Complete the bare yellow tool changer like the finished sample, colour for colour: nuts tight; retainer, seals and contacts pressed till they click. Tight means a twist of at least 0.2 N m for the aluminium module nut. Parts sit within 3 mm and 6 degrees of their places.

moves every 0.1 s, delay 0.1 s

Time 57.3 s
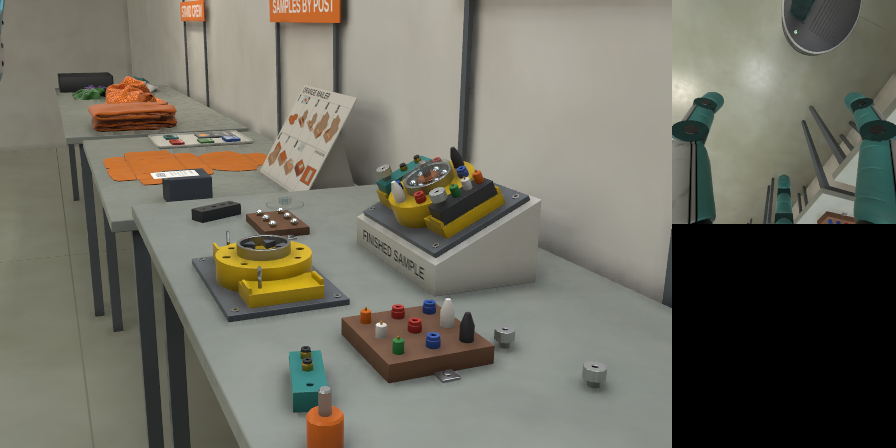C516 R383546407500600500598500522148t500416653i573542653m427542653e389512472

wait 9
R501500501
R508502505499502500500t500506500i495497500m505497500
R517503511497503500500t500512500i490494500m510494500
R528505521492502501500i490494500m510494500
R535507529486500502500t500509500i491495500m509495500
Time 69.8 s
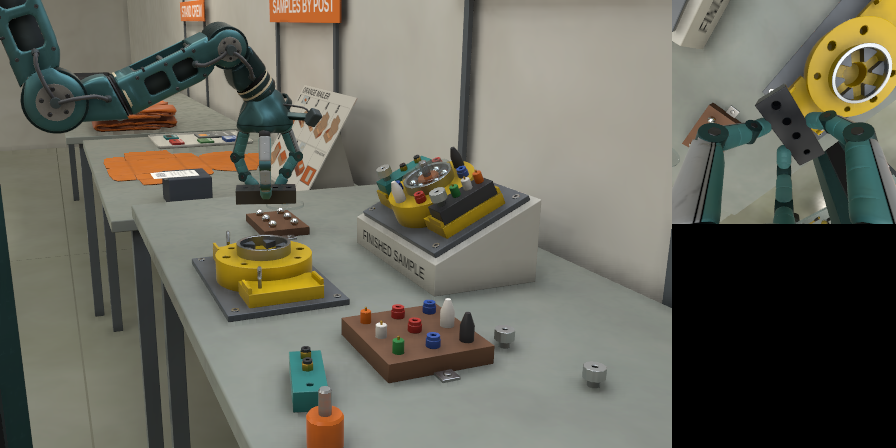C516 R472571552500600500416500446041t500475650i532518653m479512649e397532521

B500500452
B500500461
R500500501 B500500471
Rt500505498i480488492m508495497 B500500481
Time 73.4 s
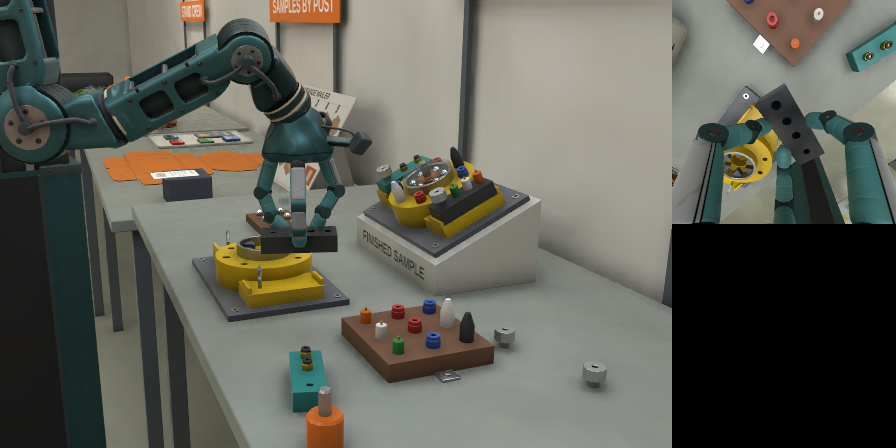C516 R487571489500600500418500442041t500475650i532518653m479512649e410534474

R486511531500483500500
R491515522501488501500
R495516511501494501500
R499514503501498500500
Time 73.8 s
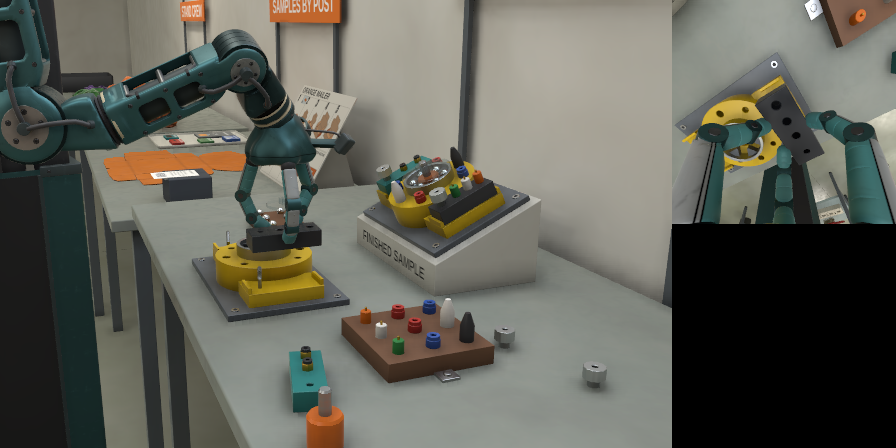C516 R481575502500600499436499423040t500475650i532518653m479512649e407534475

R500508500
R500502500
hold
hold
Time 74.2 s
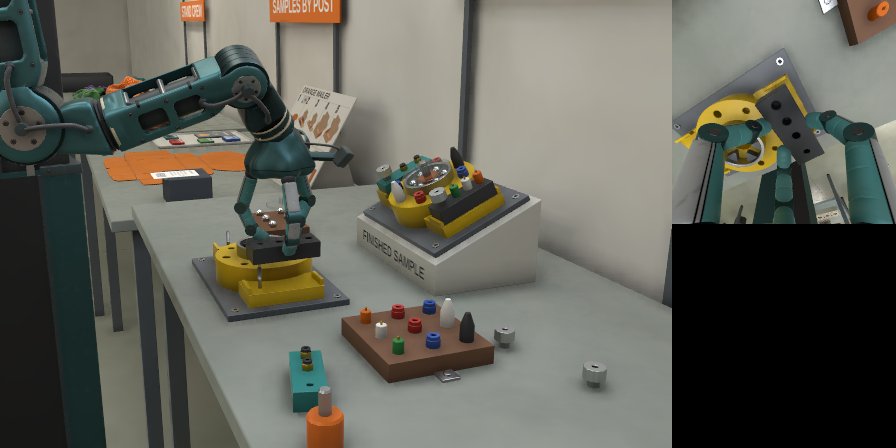C516 R481579503500600500437500422040t500475650i532518653m479512649e406534475

hold
hold
R500502500497501499500
R499504501495501498500
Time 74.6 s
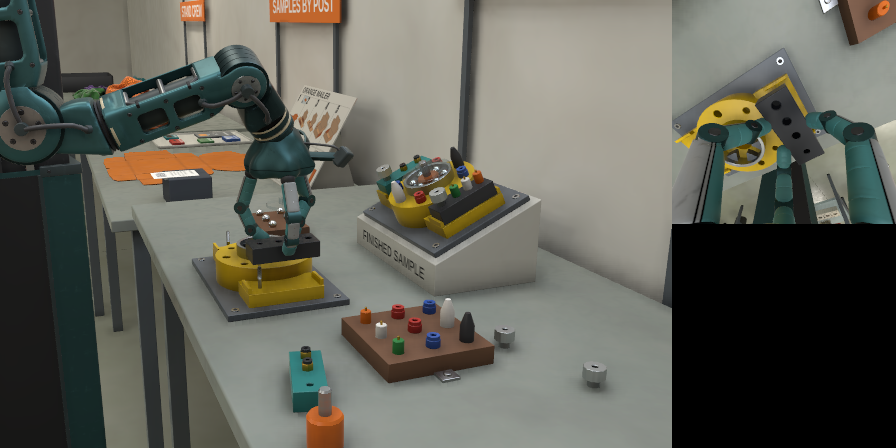C516 R481579503500600500437500422040t500475650i532518653m479512649e406534475

R498505501494501498500
R499505500
R500504500
R500504500
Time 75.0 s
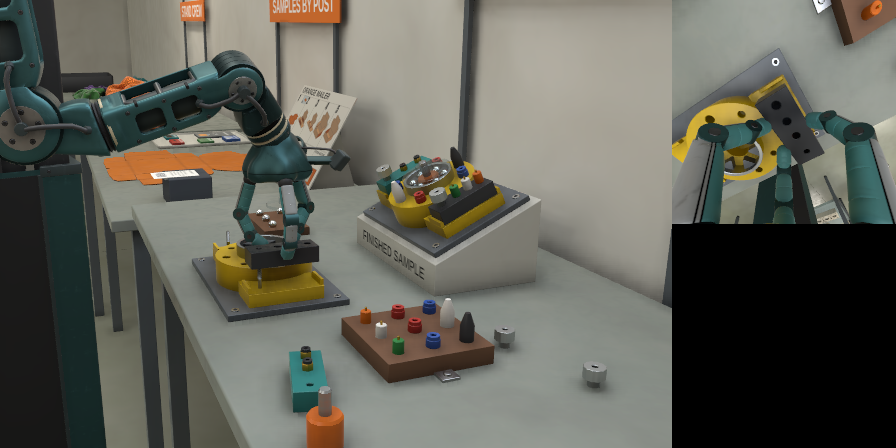C516 R480581503502600493436496423040t500475650i532518653m479512649e405534475

R500504500
R500504500
R500504500
R500504500
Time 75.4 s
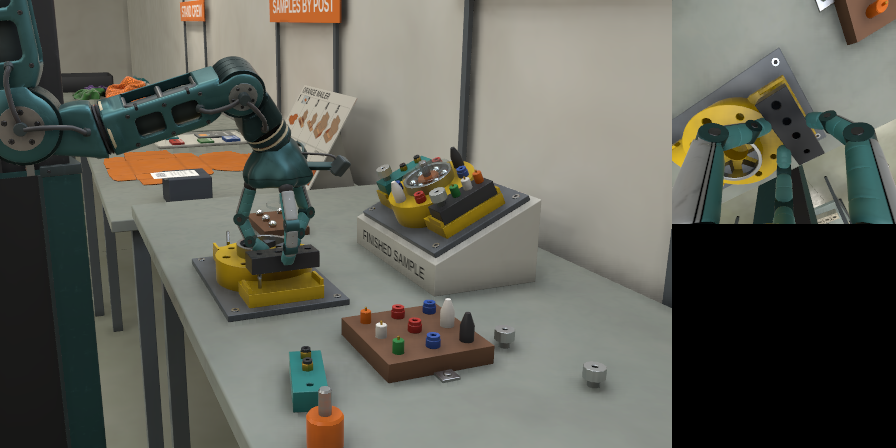C516 R480583503502600493436496423040t500475650i532518653m479512649e405534475

R500504500
R499504500499500500500
R499505500
R500505500
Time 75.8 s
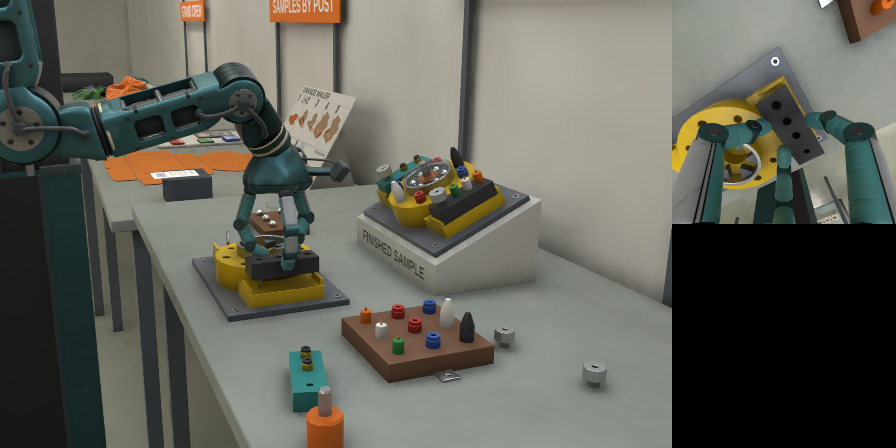C516 R480585503502600492436495423040t500475650i532518653m479512649e405534475

R500504500
R500502500
hold
hold
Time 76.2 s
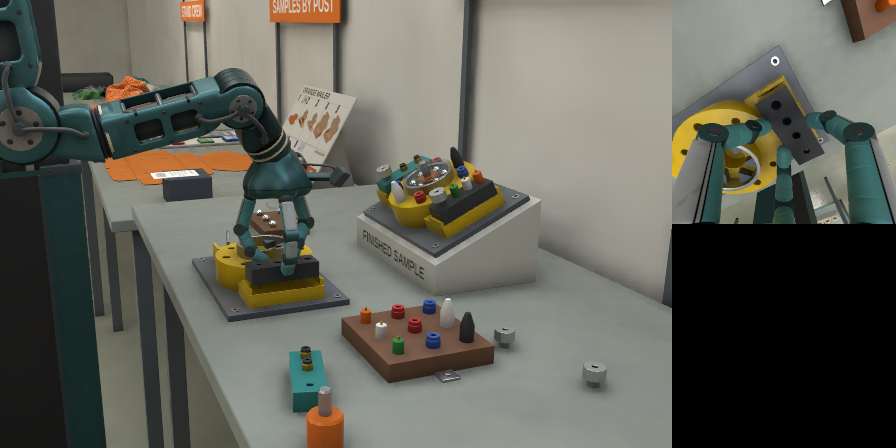C516 R480587503502600492436495423040t500475650i532518653m479512649e405534475

Rt500504498
Rt500499500i486492495m502499499
Rt500490502i496498499m492505502
Rt500484503i503502500m486508503
R500500500t500484503i504502500m485509503
Rt500488501i505503499m488507501
Rt500492500m495503500
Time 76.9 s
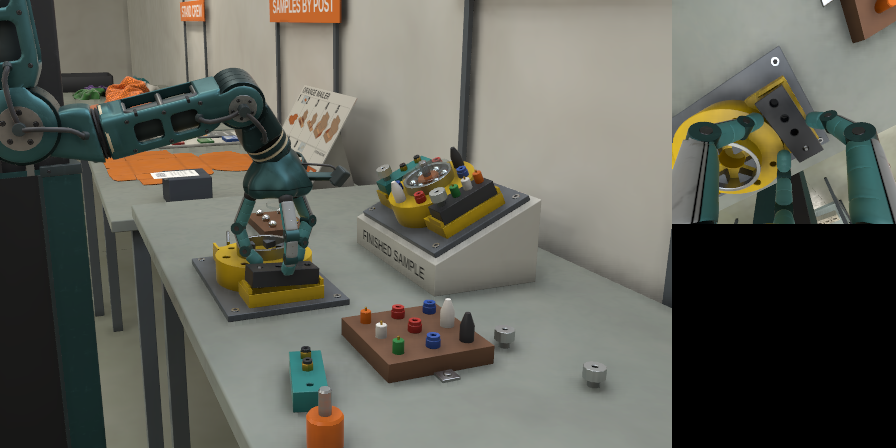C516 R480587503502600492436496423059t500462652i534519653m468518652e405534475

Rt500494500i501501500
Rt500497500
Rt500503500i496498500m504498500
Rt500510499i489494498m510494498
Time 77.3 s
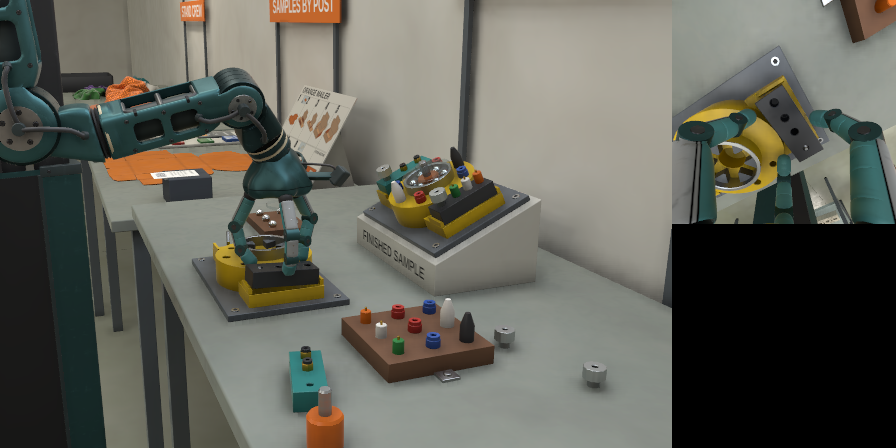C516 R480587503502600493436496423070t500455652i537521652m463521652e405534475

Rt500515497i483490495m517490495
Rt500501500i503502500m498501500
R500499500501500500500i508505502
R500494500505500501500i511507502
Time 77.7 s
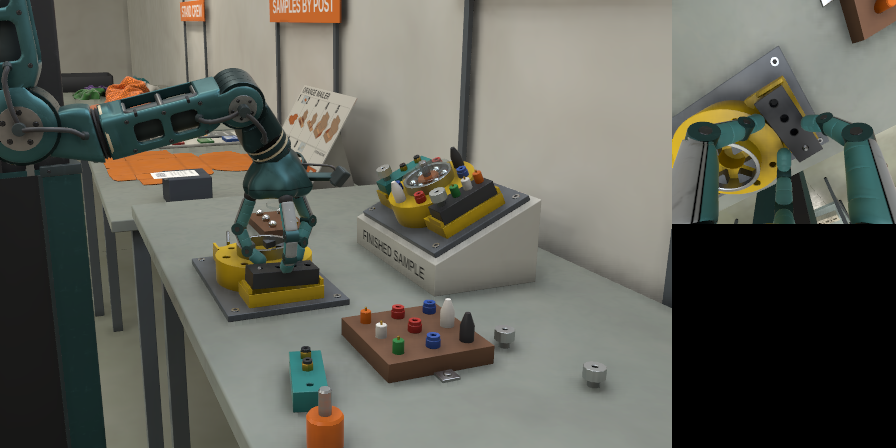C516 R480587503502600493436496423051t500464651i529517651m472516650e405534475

R500490499507500502500t500502500i499500501m502499501
R496490496505500502500t500510500i490494500m509495500
R492493492t500511500i490494500m510494500
R488497489t500511500i489494500m510494500
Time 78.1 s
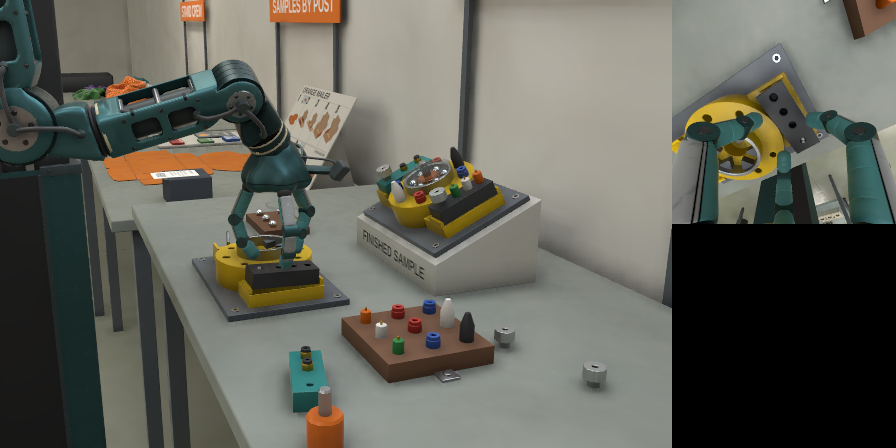C516 R479583502500600500436500423052t500465652i530518653m471517652e404534474

R487500487t500511501i489494500m509495501
R490502490t500511500i489494500m509495500
R493504494t500501499i497498499m502499499
Rt500508497i489494495m511494495
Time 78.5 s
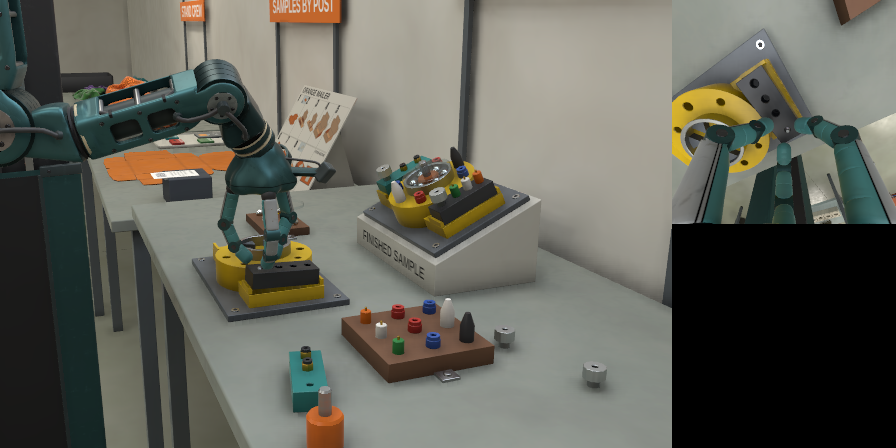C516 R474584498500600500436500423026t500478653i519511653m481511653e399534473

R500501499t500504500i497498500m503498500
Rt500507498i491495497m508495497
Rt500511495i487492493m513493493
Rt500498501i502501501m498501501
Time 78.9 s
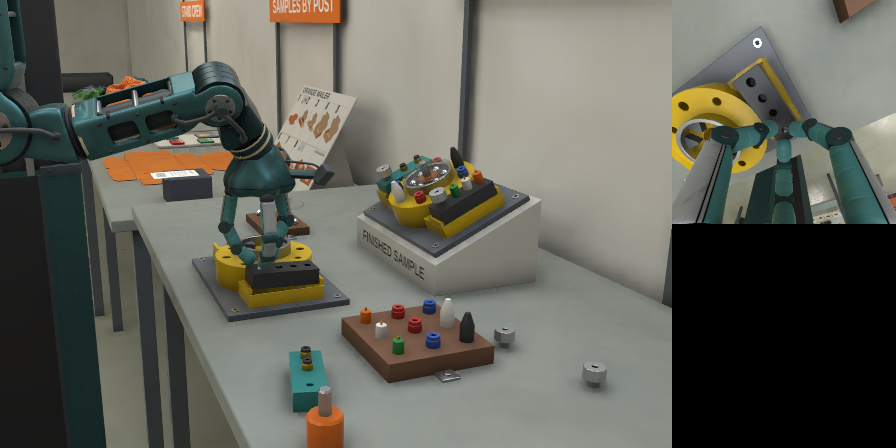C516 R474584497500600500436500423013t500484651i512507650m488507650e398534473

Rt500502500i497499499m502499500
Rt500494504i508505505m492504505
R500501500t500501500i499499500m501500500
R500502500t500497502i505503503m495503503
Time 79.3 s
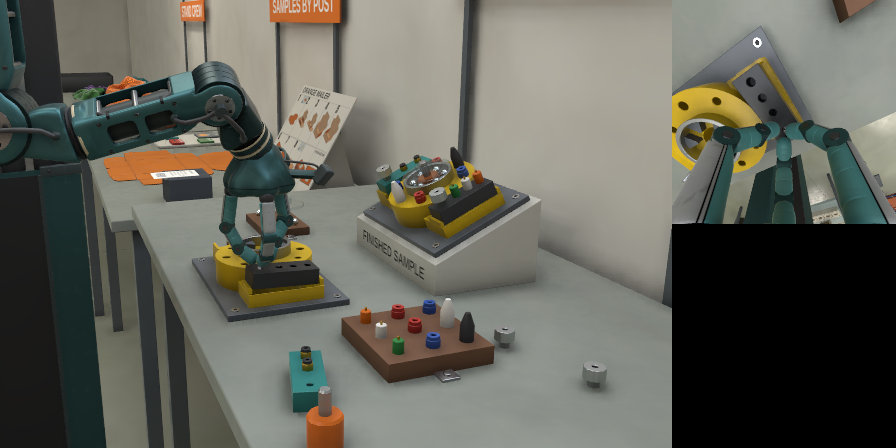C516 R474584497500600500436500423011t500484651i511506650m488507650e398534473

R500503500m497502502
R500503500
R500503500
hold
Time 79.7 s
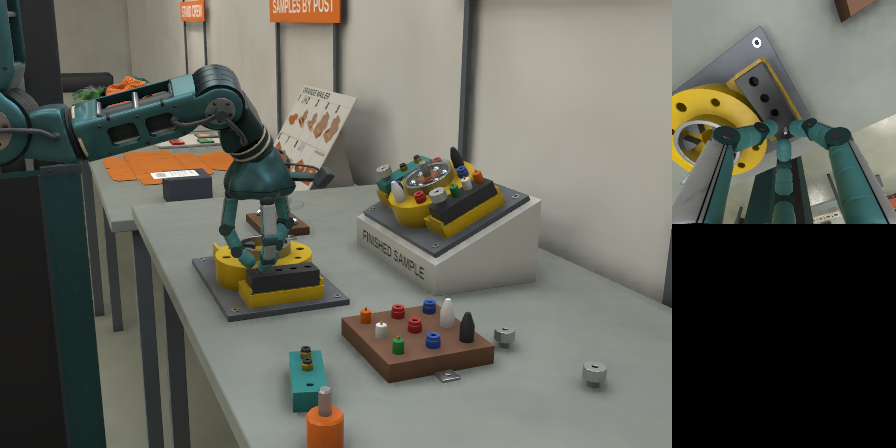C516 R474585497500600500436500423017t500483652i514508652m485508652e398534473

R501501500
R501502501
R501502501
R501502500
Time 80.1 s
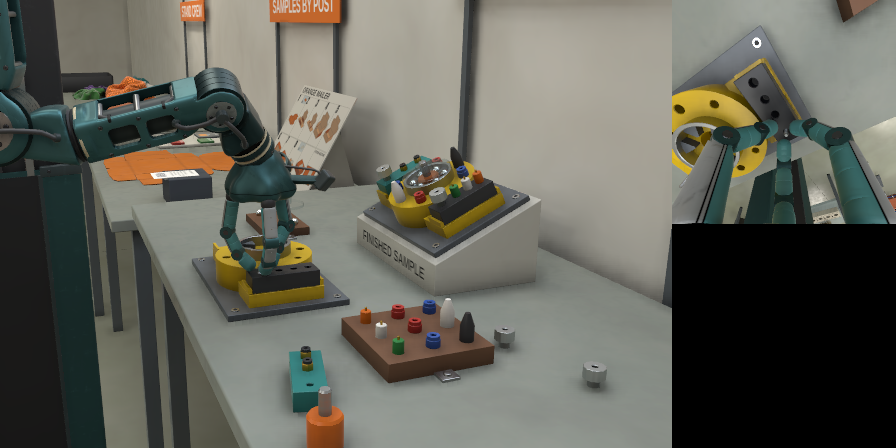C516 R474586498500600500436500423017t500483652i514508652m485509653e398534473

R500503500
hold
R500503499
hold
Ri501501500
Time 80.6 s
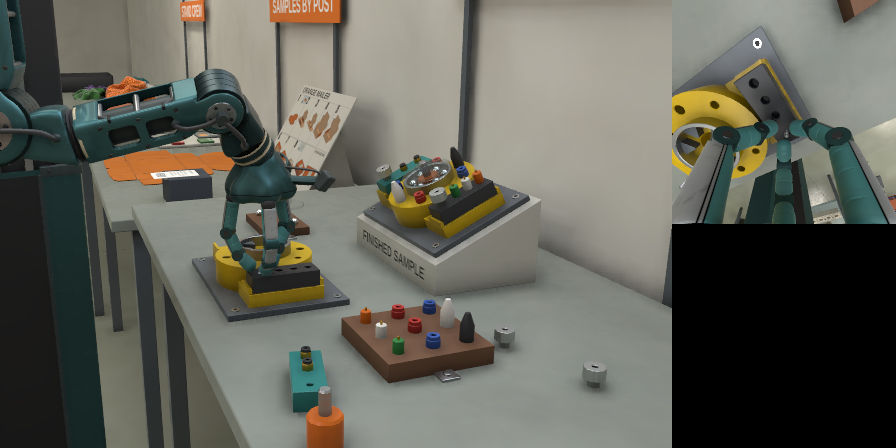C516 R474586498500600500436500423017t500483652i514508652m485509652e398534473

hold
R501499500
R500492499
R501484496t500497500i503501500m497502500
R505480481500498500500t500491500i507504500m493504500
R512481465500496500500t500486500i512507500m488507500
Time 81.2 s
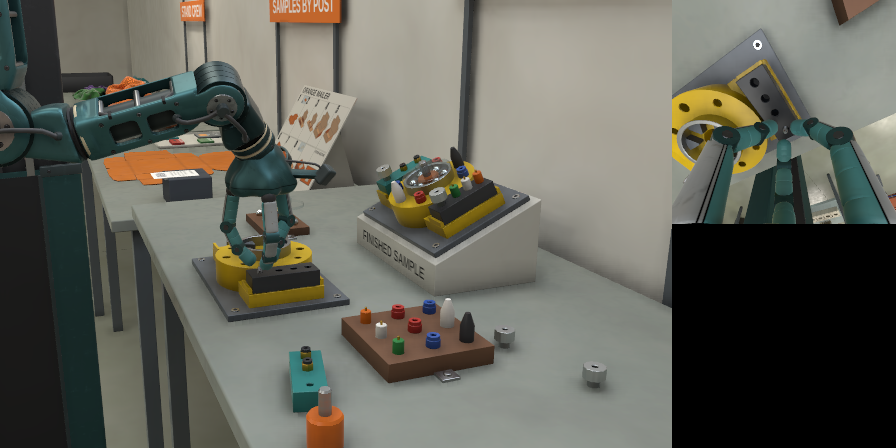C516 R475583497500600500436500423019t500482652i516509652m484509653e399534473

R517487454500494500500t500483500i515509500m485509500
R519494448500493501500t500482500i516509500m484509500
R520498445500493501500t500485500i514508500m486508500
R519499445500493500500
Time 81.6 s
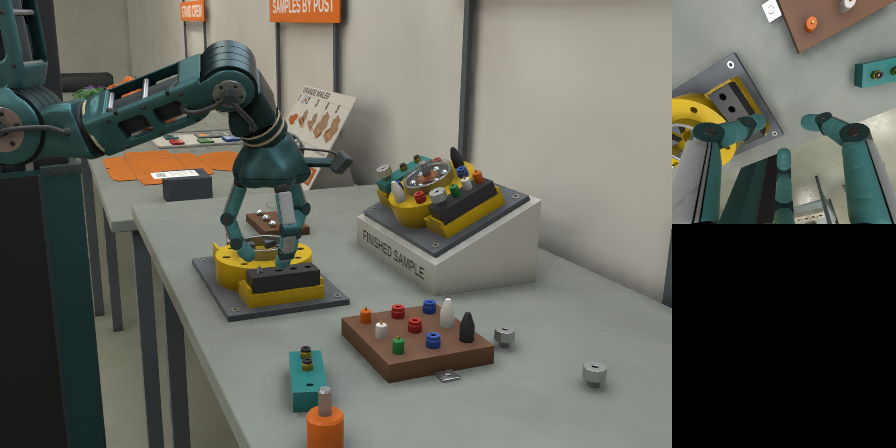C516 R481577479500600500443500418054t500464653i530517652m470517653e407534472

R518500445499493500500
R518501446499493500500
R518503448499494500500
R516505453499494500500
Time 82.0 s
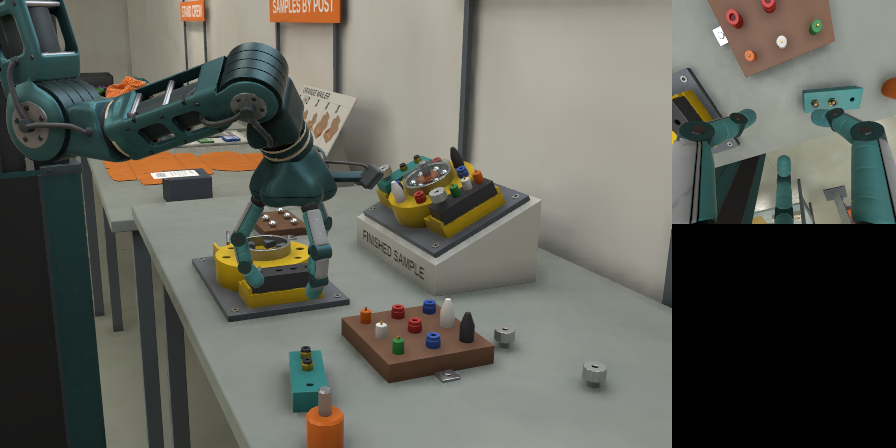C516 R489577455500600501452501412073t500454653i539522652m461522653e421531464

R513510463499495500500
R510515474499497500500
R505516486499498500500
R501513495
